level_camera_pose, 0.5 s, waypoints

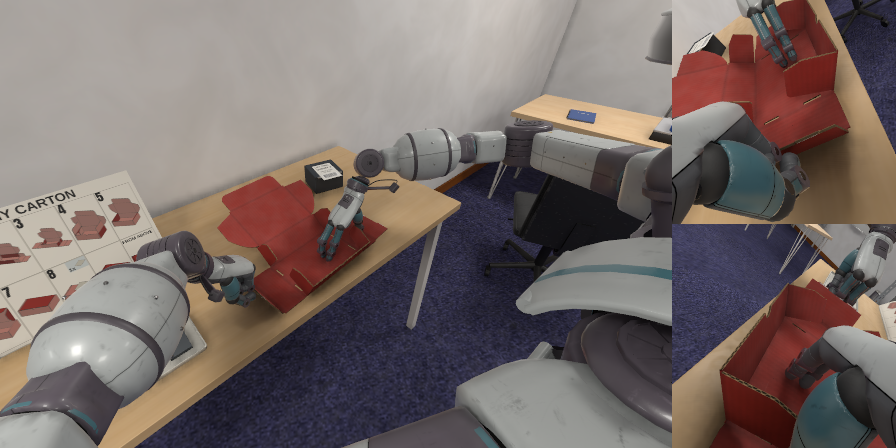R 19 640 710, -4 100 -1, -68 -3 -74, 119, tips 22 -16 150, 30 130 153, 6 131 154. L -244 620 479, -11 99 -3, -48 -8 -87, 0, tips 48 -78 128, 29 -53 79, 7 -50 80. Base. Camera 1480, 0 62 78, 100 1 0
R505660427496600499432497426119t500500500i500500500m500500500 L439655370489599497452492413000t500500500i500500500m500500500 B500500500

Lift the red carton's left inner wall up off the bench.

R505667427498600498432497427111t504506502i500501500m498496502 L440657372504597526453525415000t499497499i500501499m501500501
